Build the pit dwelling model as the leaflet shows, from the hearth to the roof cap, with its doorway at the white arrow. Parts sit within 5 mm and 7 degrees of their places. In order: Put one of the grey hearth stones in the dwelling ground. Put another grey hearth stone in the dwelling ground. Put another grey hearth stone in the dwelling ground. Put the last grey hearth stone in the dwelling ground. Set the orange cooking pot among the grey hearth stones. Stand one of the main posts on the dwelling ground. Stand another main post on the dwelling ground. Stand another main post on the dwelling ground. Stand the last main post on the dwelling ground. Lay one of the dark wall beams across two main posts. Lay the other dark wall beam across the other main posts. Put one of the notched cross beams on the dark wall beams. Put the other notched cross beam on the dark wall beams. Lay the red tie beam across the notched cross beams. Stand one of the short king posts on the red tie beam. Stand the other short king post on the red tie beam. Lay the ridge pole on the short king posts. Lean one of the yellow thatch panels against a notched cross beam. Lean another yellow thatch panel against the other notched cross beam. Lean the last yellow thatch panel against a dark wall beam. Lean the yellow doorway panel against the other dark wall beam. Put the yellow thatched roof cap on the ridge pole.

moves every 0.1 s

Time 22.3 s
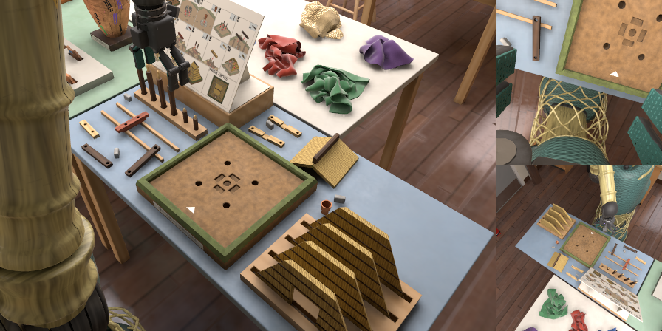C546 R450638457500600499573499431112e447521353

hold
R500497500
R500490500e500491500
R500482500e500482500
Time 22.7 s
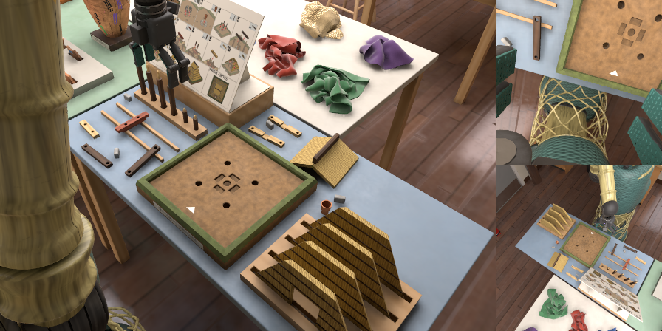C546 R450635457500600499573500431111e447520353

R499476500e500477499
R499475500e500478498
R500476500e499479499
R500479500e500480500
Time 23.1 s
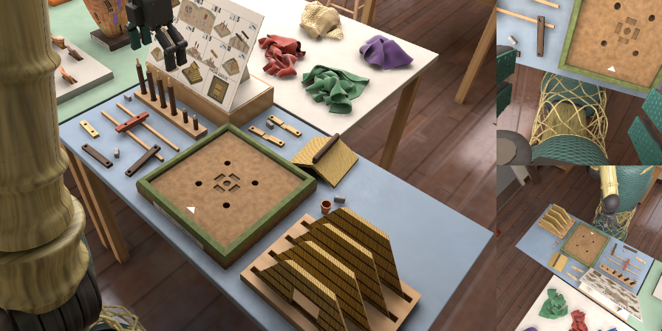C546 R450625457500600499573500431111e447510352

R500483500e500480501
R500489500e501482504
Re501491503
hold
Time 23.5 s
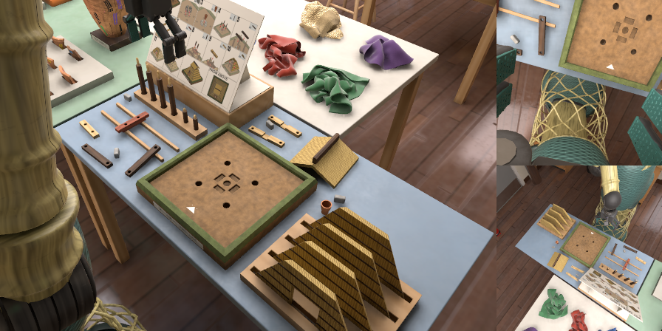C546 R450621457500600499573499431112e448503353

hold
hold
hold
B499500504
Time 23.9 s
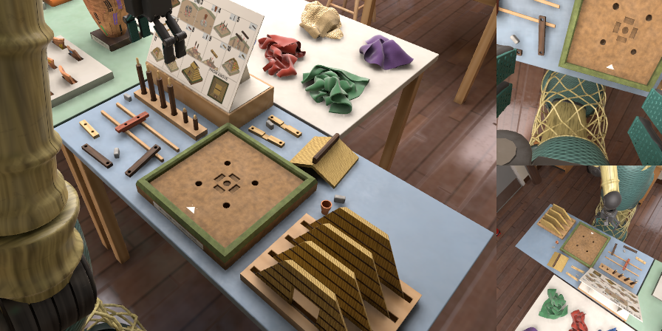C546 R450621457500600499573499431111e448503353

B497500517
B495500535
R498500501 B492500549
R497500501 B491500554
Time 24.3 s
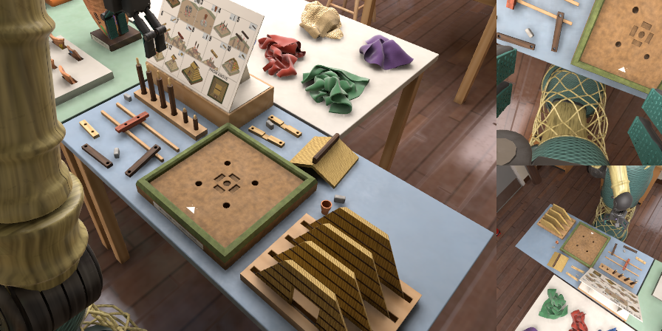C546 R435621463500600499580500440111e445503358

B491500552
B493500541
B496500523
R502500500
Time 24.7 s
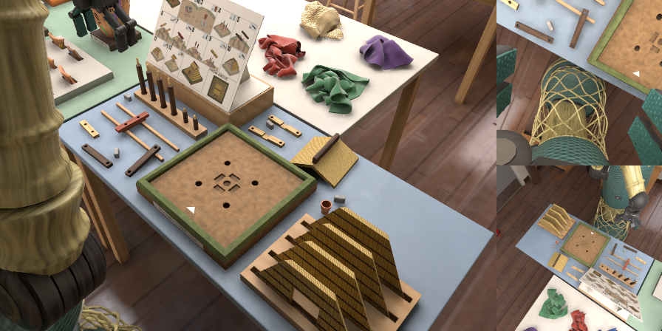C546 R421621466500600499586499448111e441503363

hold
hold
hold
hold
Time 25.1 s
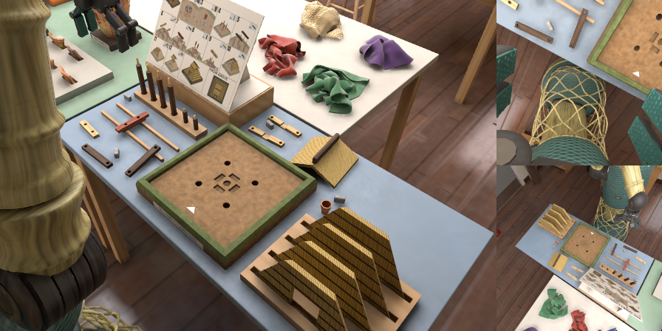C546 R421621466500600499585499448111e441503363

hold
R502500499500500500460
R514502497500499500460e525502500
R527506496500498500460e550506500
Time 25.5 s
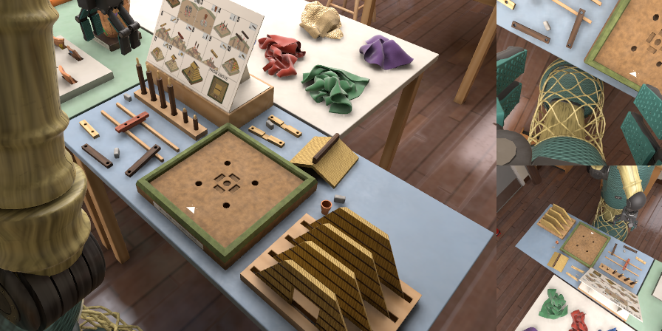C546 R423621465500600499586499448100e445504363

R540514495500498500460e556510501
R545521493500497500470
R543524492500497500500
R542524492500497500500
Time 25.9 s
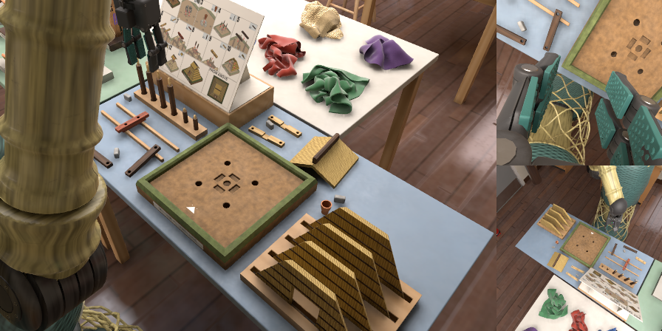C546 R442629462500600499588500452048e465508363

R544525493500497499500
R547527493500497499500e528509501
R545526492500497499500e530511500
R544526492500497499500
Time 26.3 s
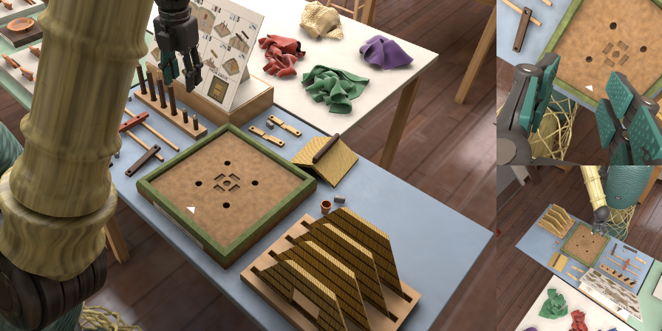C546 R463642458500600499590500457048e478512363

R544525493500497499500
R545526493500497500500
R544526493500497500500
R545526492500497499500
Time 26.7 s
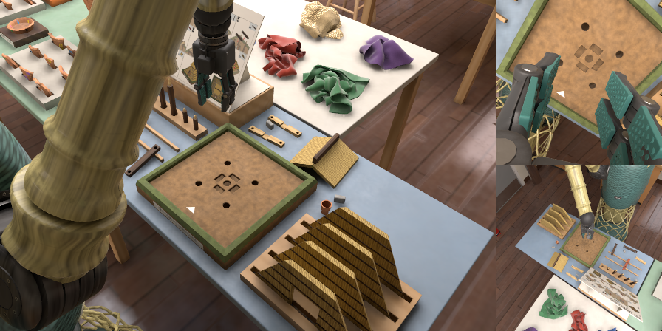C546 R483653455499600499592500461048e490518363

R544525492501497499500e526515499
R544525493501497499500e528516499
R545526493500497499500e527517500
R545526493500497499500e526518500
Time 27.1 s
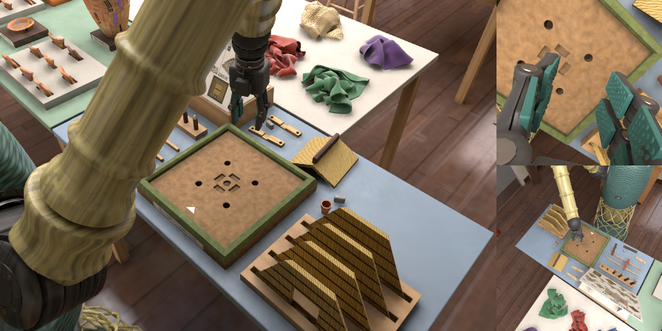C546 R502665451499600499594500465048e503525363

R544526493500497499500e525519499
R544525493500497499500e519516502
R544525493500497499500e518516503
R544525493500497499500
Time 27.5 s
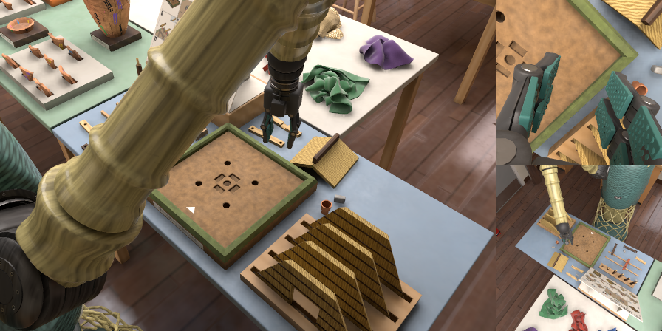C546 R519675448499600499595500469048e513533363

R544525493500498499500
R545526492501498499500
R544526493501497499500
R544525493500497499500e526526495
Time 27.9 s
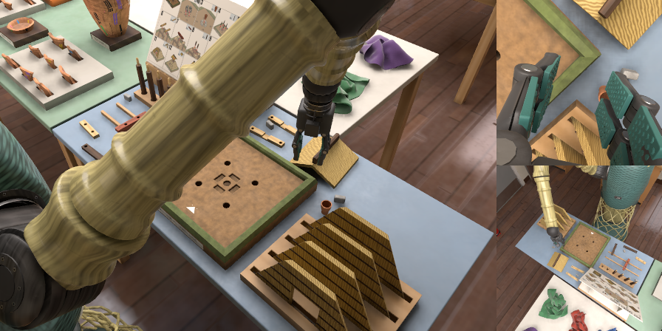C546 R539686445500600500596500473048e524543361

R543527494500497499500
R542529494500497500500
R539531494500497500500
R534533494501497499500
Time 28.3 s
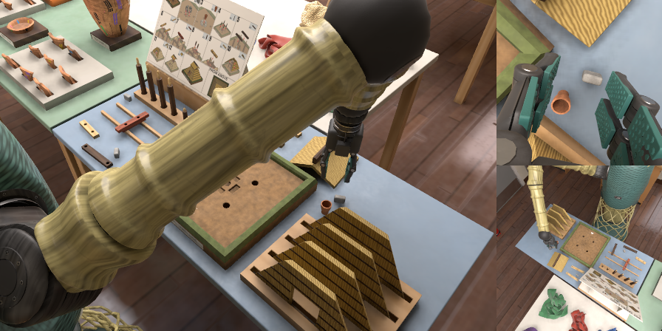C546 R557699442499600499597501478048e535557360

R523530496501498499500
R513524498
R504513500500499499500
hold
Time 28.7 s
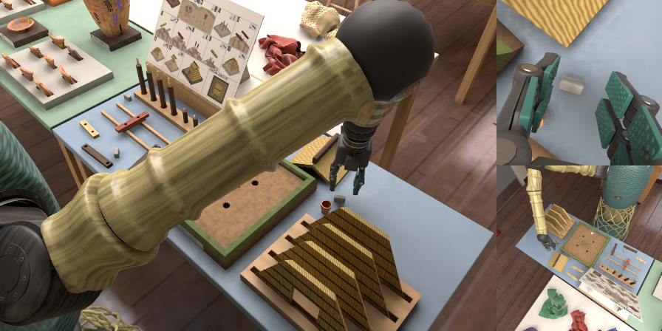C546 R564710441499600499598501480048e539564362

hold
hold
hold
hold
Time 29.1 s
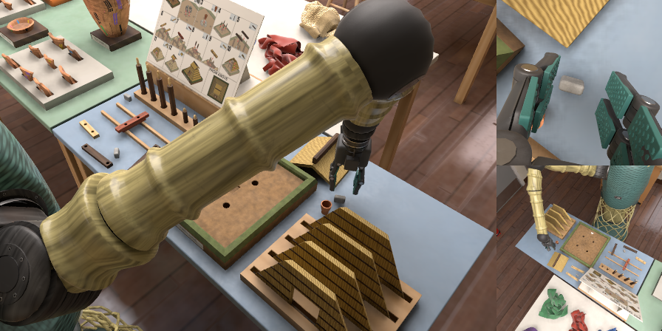C546 R564710441500600500598500480048e539564362

R499499501
hold
R499499501
hold
hold
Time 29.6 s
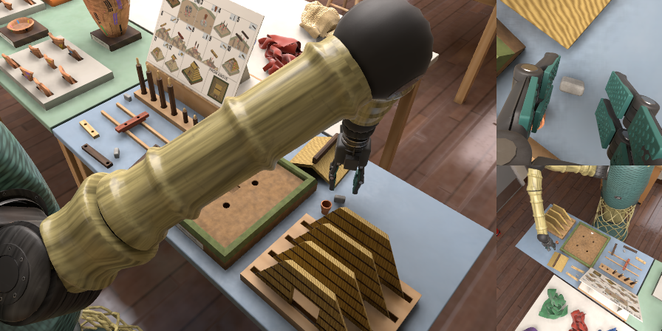C546 R564710441500600500598500480048e539564363

R498509499500501500500e503507502
R496519499
R497520499
R499515500
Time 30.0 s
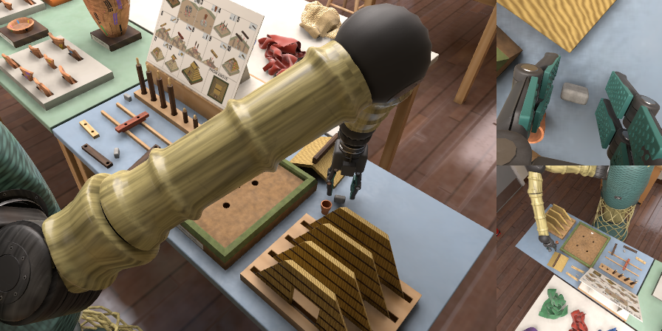C546 R563716441500600500598500479048e540567365

R499509500
R499506500
R499503500
hold
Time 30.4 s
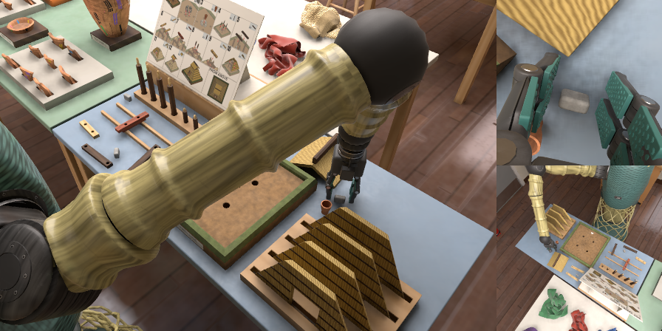C546 R563719441500600500598500479048e540569367

R499499500500500500473
hold
hold
hold
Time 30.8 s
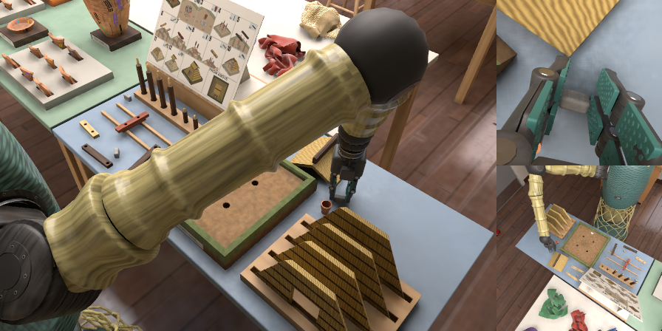C546 R563719441500600500598500479029e540569367

hold
hold
hold
R500500500500500500490
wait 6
R499500499
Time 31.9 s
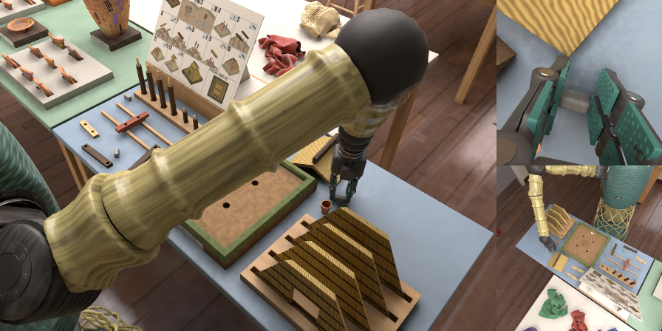C546 R563719441500600500598500479029e540569366

hold
hold
hold
R498487501500503500500
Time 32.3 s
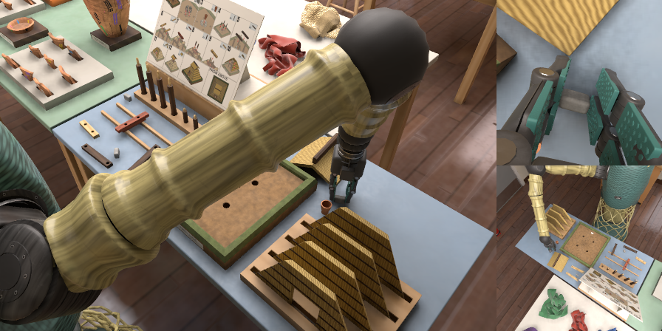C546 R563719440500600500598500479029e540569366

R493474501500505500500
R479466504500507500500e486473496
R464467506500509500500e480469502
R455474509499510500500e474469512
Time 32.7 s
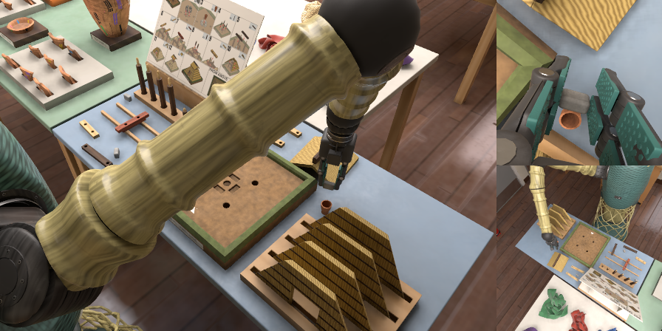C546 R555706442500600500595500469029e534558365

R450484509499510500500
R448491509500510501500
R446495509500510501500
R447496510500510501500e469483526
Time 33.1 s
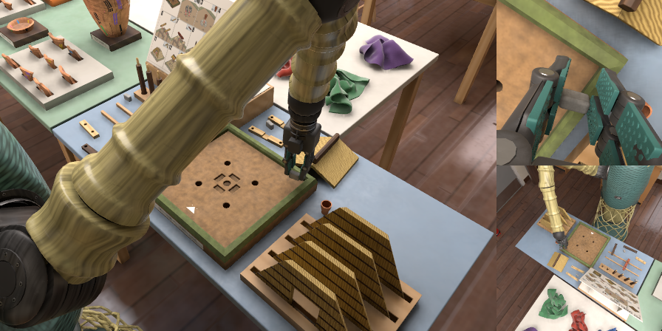C546 R529701446500600500588500453029e520547376

R446497510500510501500e467484526
R446498509500510501500e465486527
R447500509500510500500e463488529
R448505510500510500500
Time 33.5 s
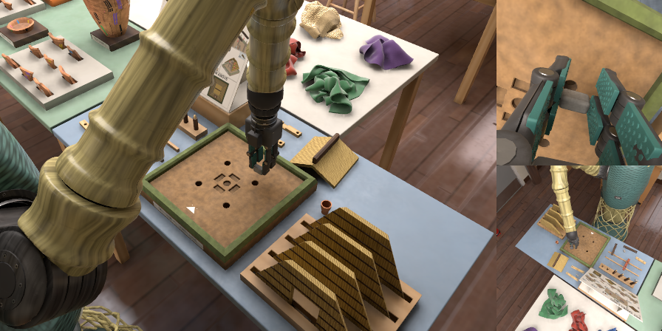C546 R506701451500600500580500440029e504540389

R451510509500510501500
R464516507500508501500
R479518504500506500500
R491512501
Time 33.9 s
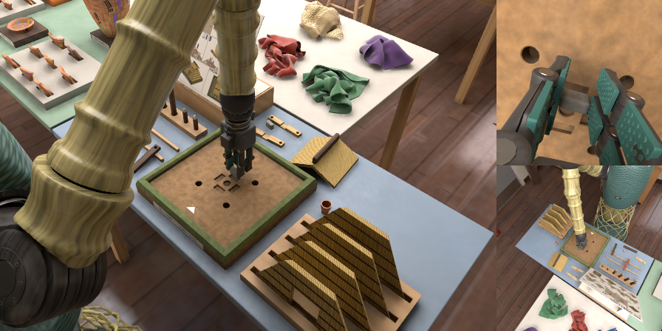C546 R493708453500600499573499431029e491541402

R498504500
hold
hold
hold
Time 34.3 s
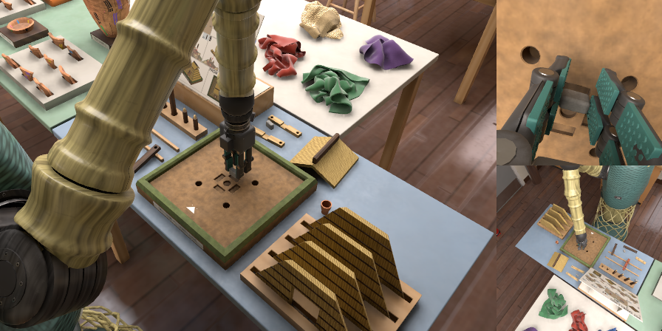C546 R493708453500600500573500431029e491541403

R500502500
R500504500499500500500
R500506500
R500506500
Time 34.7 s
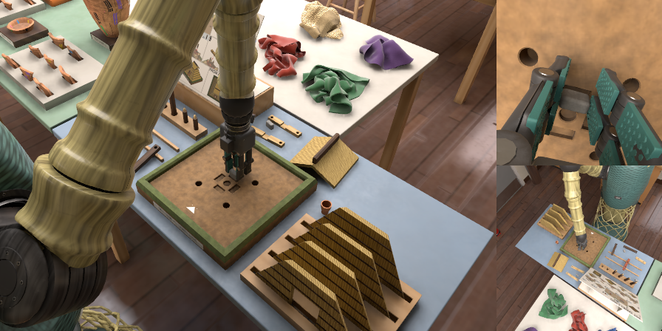C546 R493710453500600499573499431029e491543404

R500505500
R500505500
R500505500
hold
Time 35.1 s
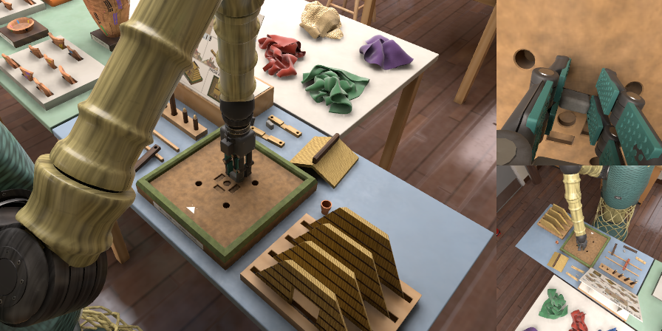C546 R493712453500600498573499431029e491544406

hold
R500500500
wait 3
R500500500500500500514
R500500500500500500508
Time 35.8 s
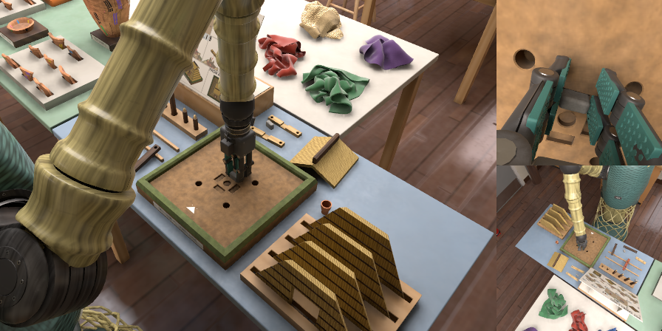C546 R493712453500600499573499431029e491544406

hold
hold
hold
hold
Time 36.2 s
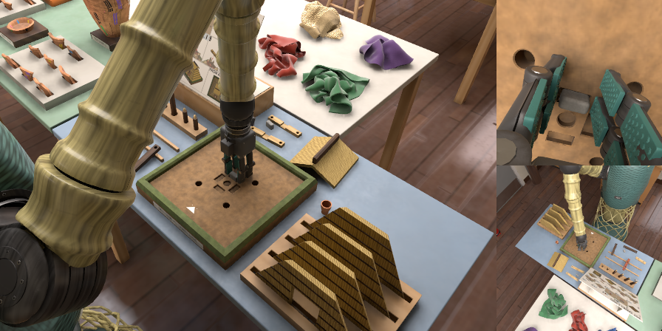C546 R493712453500600499573499431037e491544406

R494488502500502500500
R489479503500503500500
R491483502e502491489
Re516501489
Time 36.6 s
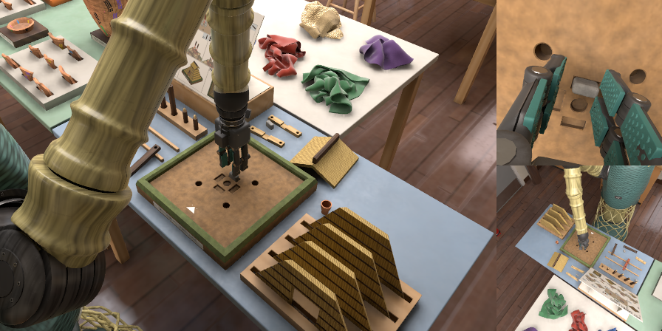C546 R489706454500600499571499429037e490540403

Re521506489
Re522507489
Re523507489
Re523508489
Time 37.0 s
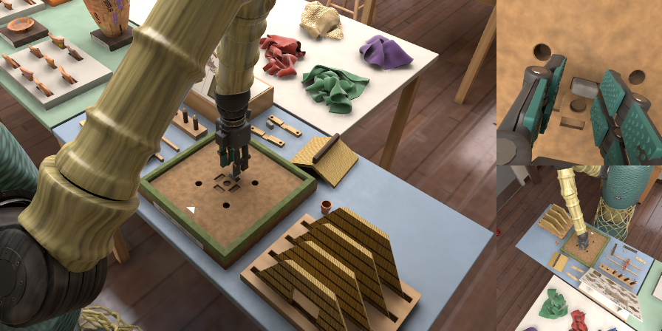C546 R490706454500600499571499430037e499543398

Re525510488
R500501500e526512487
Re526513486
Re527514485
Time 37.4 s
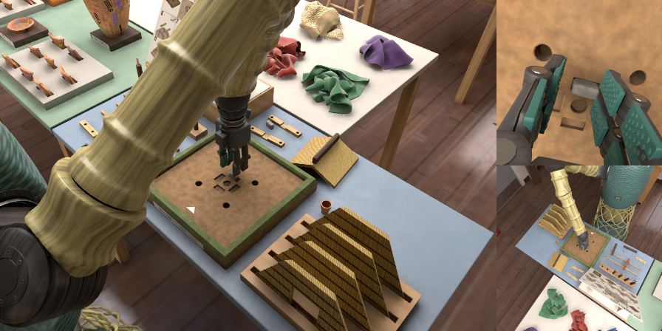C546 R490707454500600499571499430037e510548393

Re528516485
Re528518485
Re529520484
Re529522484
